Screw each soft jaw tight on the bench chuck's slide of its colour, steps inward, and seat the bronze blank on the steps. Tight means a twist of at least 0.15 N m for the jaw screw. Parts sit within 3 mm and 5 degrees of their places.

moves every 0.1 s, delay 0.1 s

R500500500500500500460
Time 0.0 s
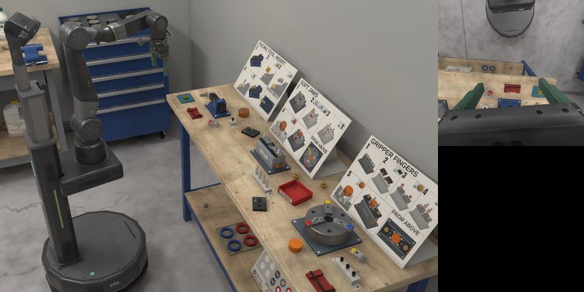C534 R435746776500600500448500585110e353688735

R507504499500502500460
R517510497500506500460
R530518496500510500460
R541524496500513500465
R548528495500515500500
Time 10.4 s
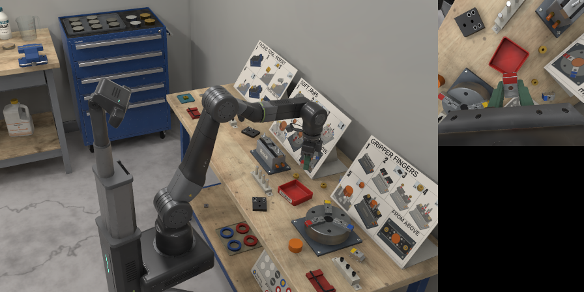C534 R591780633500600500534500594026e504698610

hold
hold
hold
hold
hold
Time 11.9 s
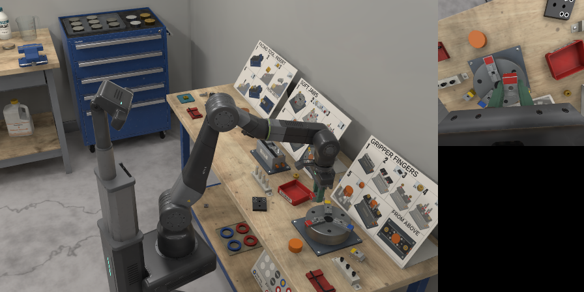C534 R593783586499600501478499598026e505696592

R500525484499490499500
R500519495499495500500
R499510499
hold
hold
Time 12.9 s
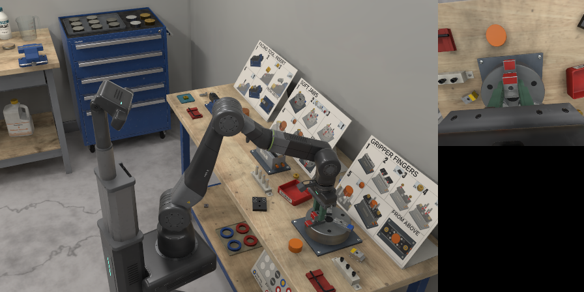C534 R593794577499600500463500593026e509698590

R500506502
hold
hold
R498500501
R498500501500500500515
R498500501
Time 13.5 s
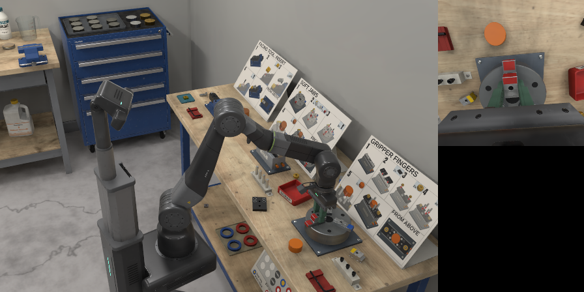C534 R593797577499600500463500593026e511699590

hold
hold
hold
hold
hold
hold
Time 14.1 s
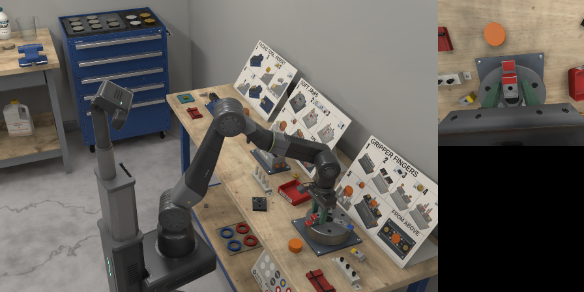C534 R593797577499600500462500593040e511699590

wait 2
R500487500500501499509
R502474498500504499500
R511466489500514500500
R523467478500525500500
R534479470500531500500
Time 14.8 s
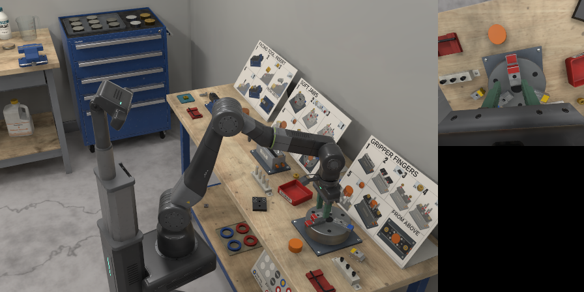C534 R597786574500600500476500597043e510698589

R540491465500533500500
R543501462500533500500
R542507463500532500500
R534522470500532500500
R525536478500531499500
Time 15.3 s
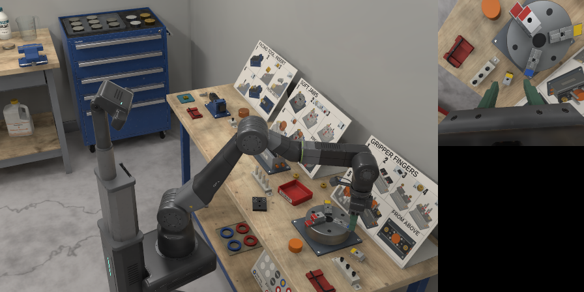C534 R617783557499600500531500595050e529710582

R514540487499528499500
R505537493499523499500
R500530498500514499500
R499522500500506499500
R499511500
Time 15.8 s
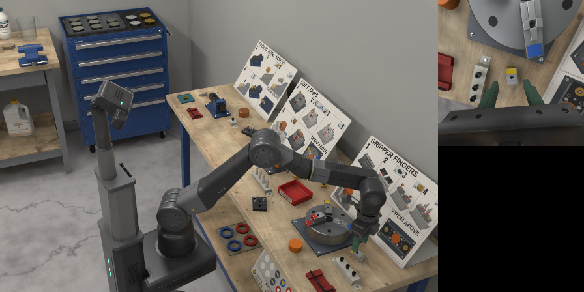C534 R625804550500600500570500571050e540720577

hold
R499499500500500500500
hold
hold
R499512501
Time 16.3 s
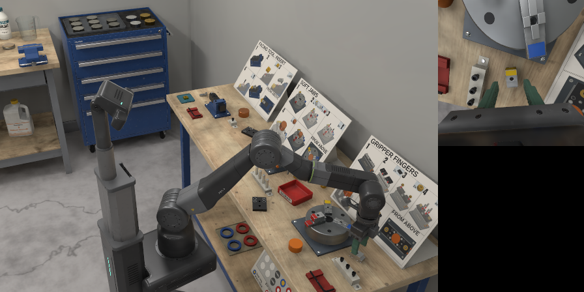C534 R625806549500600500571500570050e541721577

R500524501
R500525501
R499517501
R498508501
hold
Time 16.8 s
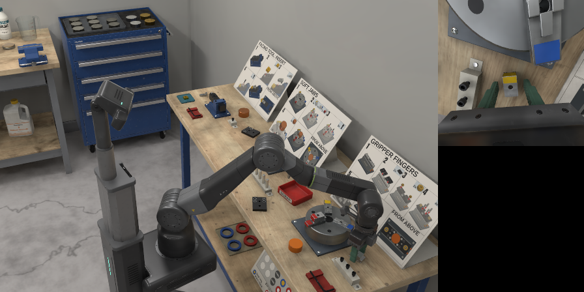C534 R625816550500600500571500571050e543724577

hold
R499499500500500500460
R499499500500500500460
R499499500500500500460
R498499500500500500460
R498499500500500500474
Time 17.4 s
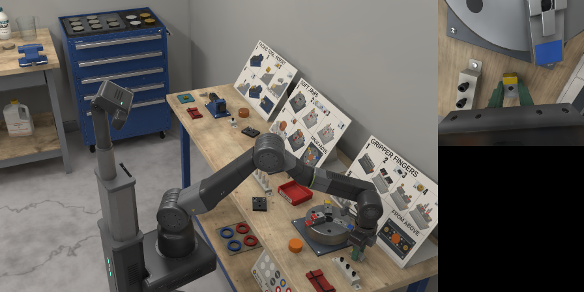C534 R625816550499600500571500571025e543724577

hold
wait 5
R499484501500501499500
R498468502500504499500
R496451506500512500500
R494443511500520500500
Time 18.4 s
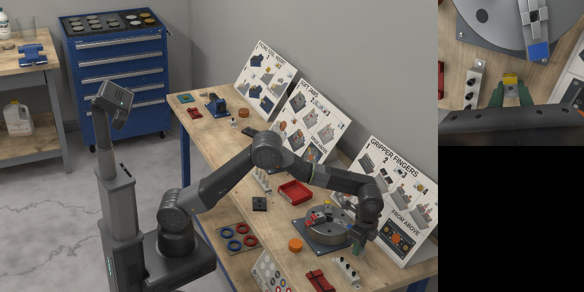C534 R625810550500600500573500569026e541721578

R489444523500524500500
R483452535500525500500
R477467547500525500500
R472481554500524501500
R471493556500524501500
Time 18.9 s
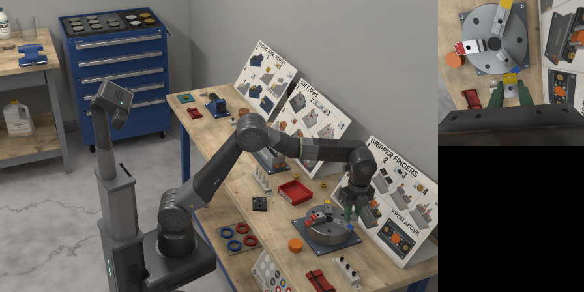C534 R617784568500600500596500528026e529710585

R473503554500524500500
R478514546501522500500
R483521536501519500500
R490523520500512500500
R495520507500506500500
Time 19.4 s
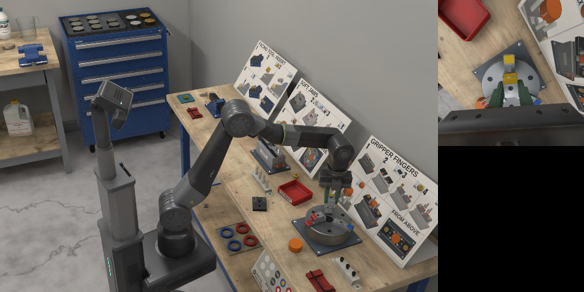C534 R606790592500600500599500489026e518703595

R498511501
R499502500
hold
R499499500
R499500500
R500503500
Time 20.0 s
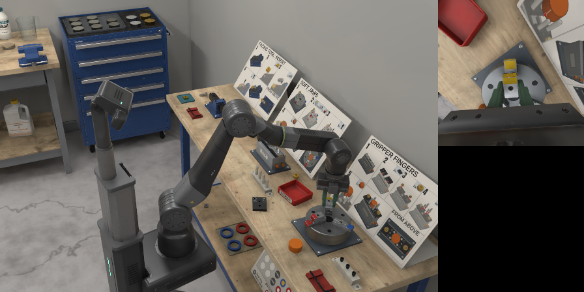C534 R605794593499600500599501486026e519703596

R501506500
R500505500
hold
hold
R499499500
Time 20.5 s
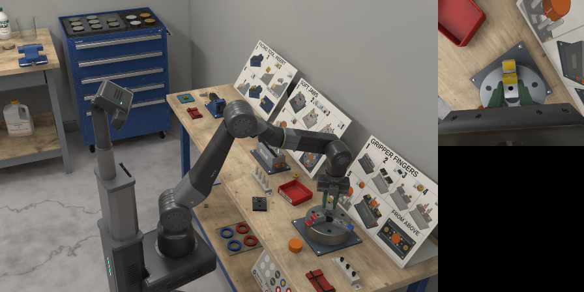C534 R606796593499600500599501486026e520704596

R498497499
R499498499
R499500500
hold
hold
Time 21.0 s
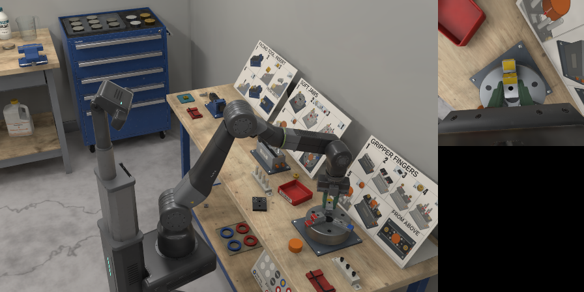C534 R606796593500600500599500486026e520704596

hold
hold
R499500499
R499502499500500499515
hold
hold
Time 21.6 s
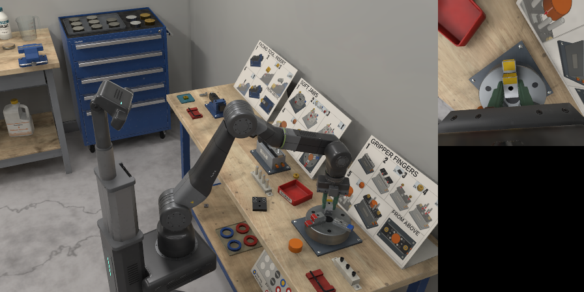C534 R606797593500600500599500486026e520704596

hold
hold
R498499500
hold
hold
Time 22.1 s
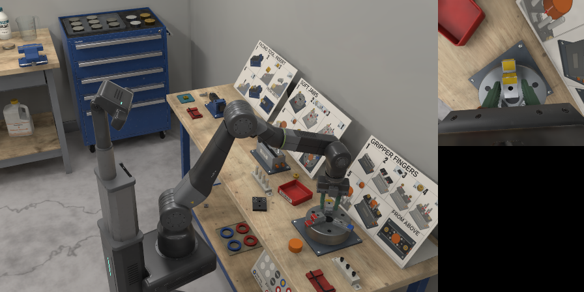C534 R606797592500600500599500486041e520704596

hold
R499484501500494500509
R498470503500486500500
R497467513501469499500
R497474524501452498500
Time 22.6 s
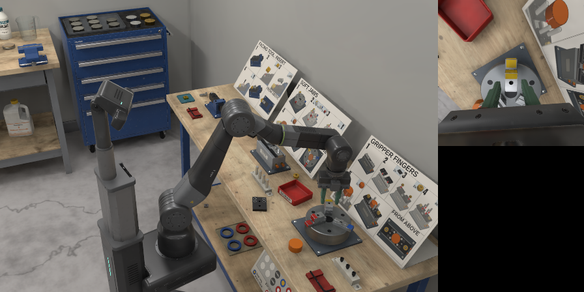C534 R606789593500600500600500501046e518703596

R497484533501444498500
R498493537500443498500
R498499539500443497500
R498501540500443497500
R497501539500443497500
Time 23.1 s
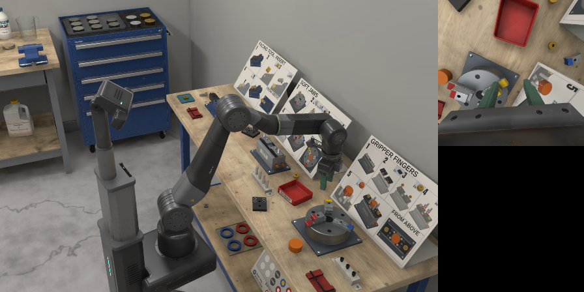C534 R605784612503600503549496587050e514701601

R497501539500443497500
R497501539500444496500
R499503539500444496500
R502505538499443495500
R505508537499443495500
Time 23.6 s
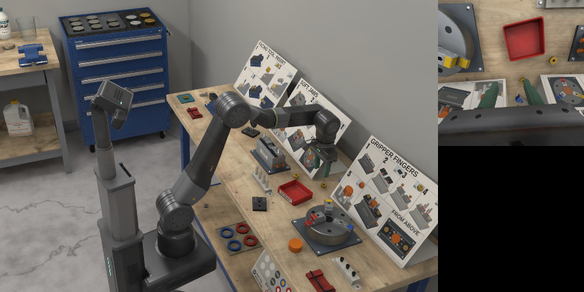C534 R604785631505600506457497590050e514703609

R510512534499443495500
R515518530499445495500
R519522524499453495500
R521523519499463495500
R519521514500479497500
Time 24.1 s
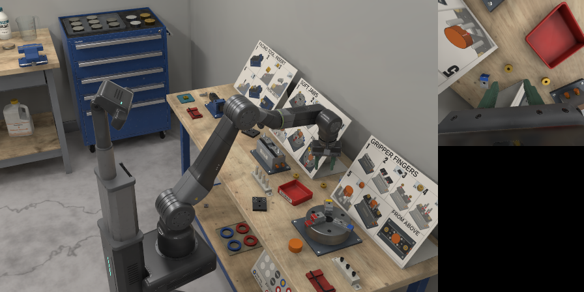C534 R611793648506599509401505512050e522710618

R514517510500493499500
R507509505
R502502502
hold
hold
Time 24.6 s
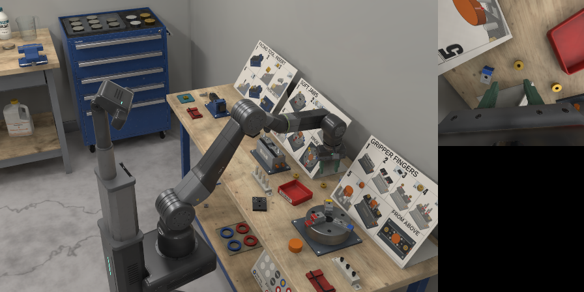C534 R618801653506599510401507493050e529717622

R509504500500499500500
R520508502500498500500
R524510504
R522509505
R519509505501503499500
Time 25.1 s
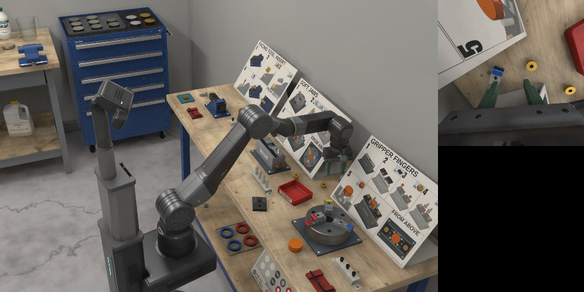C534 R625804654506599510401507491050e535723624

R517510504501506499500
R513510503500510500500
R510510502500513500500
R506510500500515499500
R503510497500516499500
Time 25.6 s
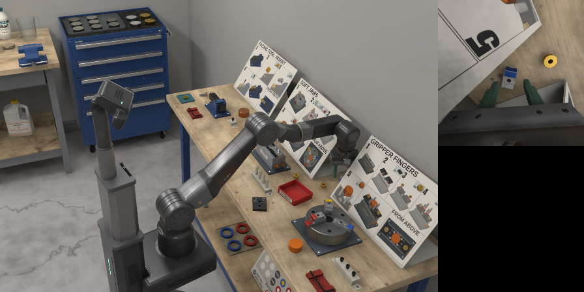C534 R634810656507599509400507505050e542732626

R500510497500514500500
R500509497500512500500
R500507498500509500500
R499504499500505500500
R499501499500502500500
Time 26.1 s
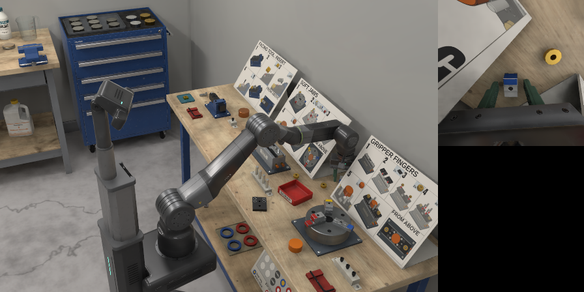C534 R635815655510599507405507529050e543734627

hold
hold
R499499500500500499460
R499499500500500499460
R499499500500500500460
hold
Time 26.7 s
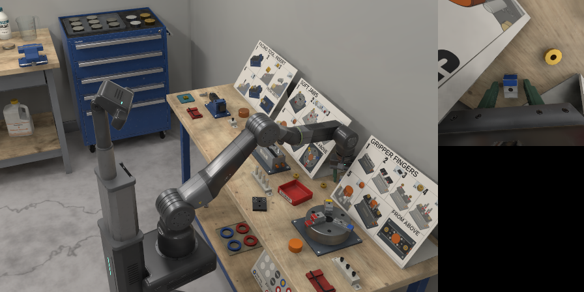C534 R635816655510599507405508530050e543733627

R499499500500500500469
hold
hold
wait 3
R499494501500494500500
R498489502500488500500
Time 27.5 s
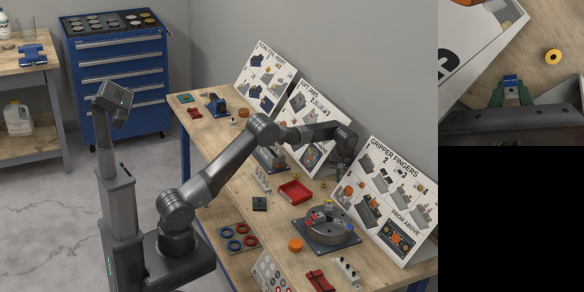C534 R635815655510599507405507529026e543733627

R497484503500485500500
R495483503500483500500
R490482501500482500500
R483483497500483500500
R475483493500489500500
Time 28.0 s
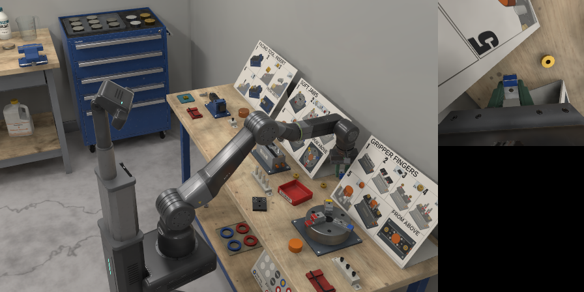C534 R632807656507599509400507499026e541731626

R470484492500494500500
R469483491500496500500
R470482490500496500500
R473481489500495500500
R478483490500495501500
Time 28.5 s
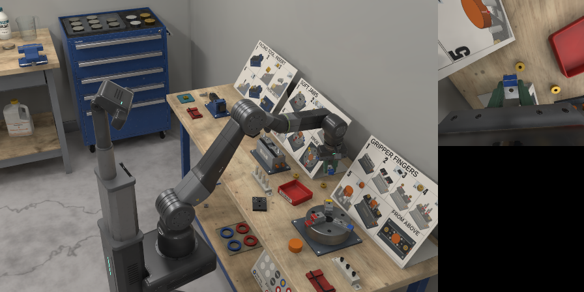C534 R617799651507599510401508488026e529716621

R488489494
R496496497
hold
hold
R498483492499495500500
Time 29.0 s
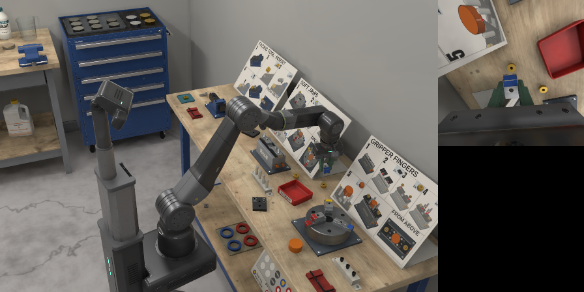C534 R613795649505599511401507484026e524711618

R498468481498490500500
R499467464498488500500
R500478450498487502500
R501487442498485502500
R500494440498485502500
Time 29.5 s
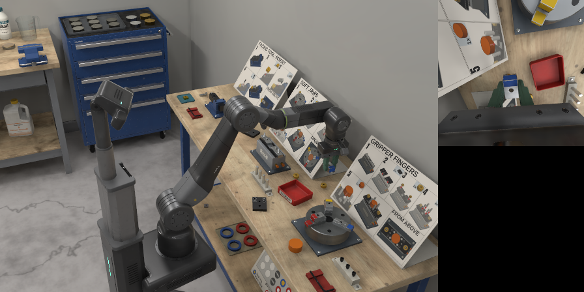C534 R613783635503600509406506468026e522708611

R499497440498485502500
R500498440499485502500
R500499441499486502500
R499500441499486502500
R499502442500485502500
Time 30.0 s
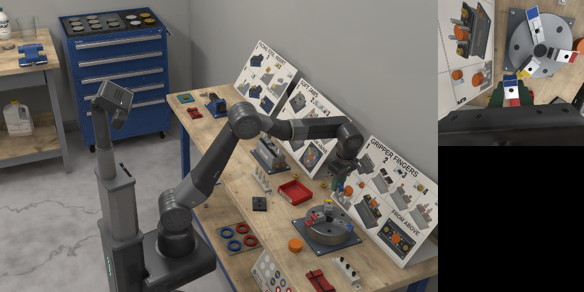C534 R614782599496600506420501440026e524707599

R500505444501486502500
R500514454501487502500
R499522466501489502500
R499523481500493501500
R498519492
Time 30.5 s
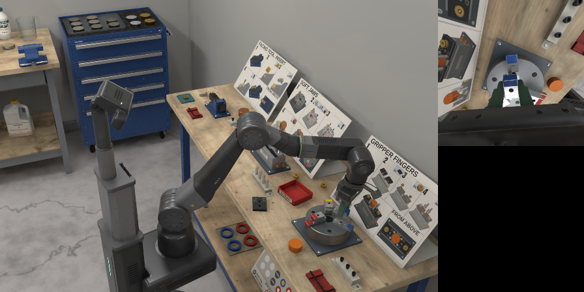C534 R614788576491599507435500424026e529710588

R498510499
R498502500500500500500
hold
hold
R500503500
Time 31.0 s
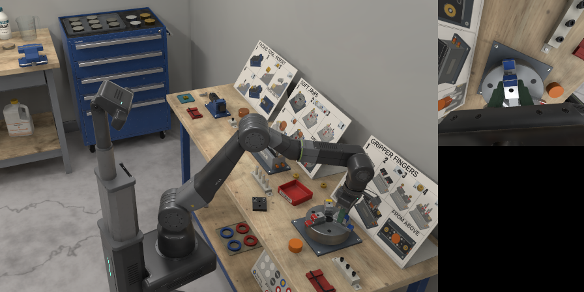C534 R614794574491599507437499422026e531711587

R500507500
hold
hold
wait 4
R498499502
hold
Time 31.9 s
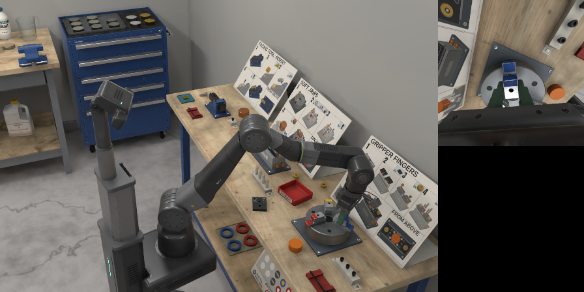C534 R614796573490599507437499422026e532712587

hold
R498500501
R498502501500500500515
hold
hold
hold
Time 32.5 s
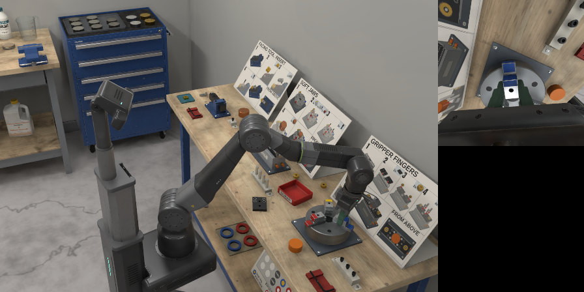C534 R614796573491599506437499422026e532712587

hold
hold
hold
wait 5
R498486500500500500483
R498474496
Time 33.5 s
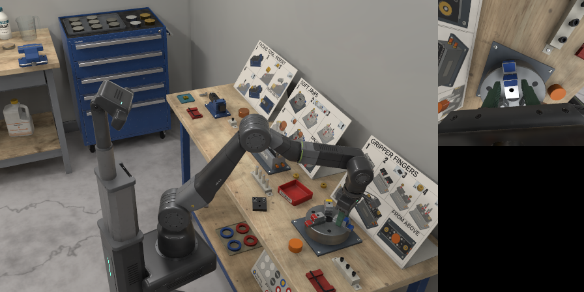C534 R614796574490599506437499422041e532712587

R496472480499500498500
R493478462499499497500
R491487450499499496500
R491498446498500497500
R491513449497500497500
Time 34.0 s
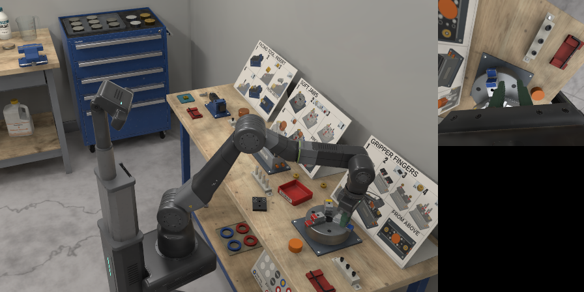C534 R611786556495600505438501422024e527709582

R492524457497499497500
R493531472497499497500
R495533485498499498500
R497528495498499498500
R498521499
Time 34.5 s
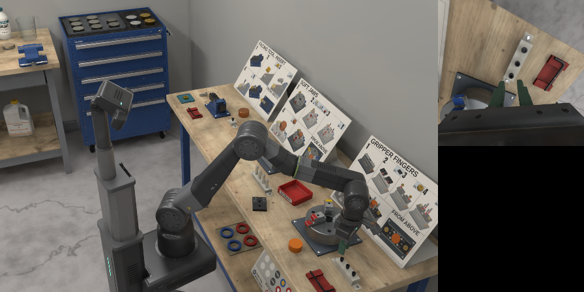C534 R608800540499600501439500421024e528710574

R499510501
hold
R499499500
hold
R499500500
R500504500
R500508500
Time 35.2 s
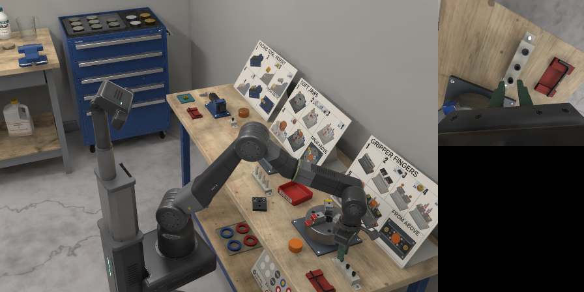C534 R608804539500600500439500421024e529711574

R499510500
R498509500
hold
R499501501
hold
